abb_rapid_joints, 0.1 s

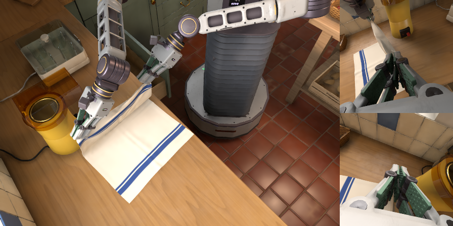R joints 119 50 -123 69 -115 61 67, 803 -558 182, 59 -50 -64, -64 -77 1, 3. L joints 110 -12 -101 74 -109 38 53, 569 -388 171, 51 -65 -57, -79 -62 0, 3. Torso joints 261. Camera 1157 -202 907, -52 -10 -85, -9 99 -6
T_ROB_R: MoveAbsJ [118.8,49.5,-122.6,69.0,-114.8,61.4,66.5], vmax, fine, tool0;
T_ROB_R: g_MoveTo 2.6;
T_ROB_L: MoveAbsJ [110.2,-11.7,-100.6,73.6,-108.7,38.3,53.1], vmax, fine, tool0;
T_ROB_L: g_MoveTo 3.1;
Set_torso [261.4];

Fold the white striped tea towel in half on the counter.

T_ROB_R: MoveAbsJ [118.5,49.2,-122.5,68.4,-114.6,61.2,66.3], vmax, fine, tool0;
T_ROB_R: g_MoveTo 5.8;
T_ROB_L: MoveAbsJ [110.2,-11.7,-100.6,73.6,-108.7,38.3,53.0], vmax, fine, tool0;
T_ROB_L: g_MoveTo 5.5;
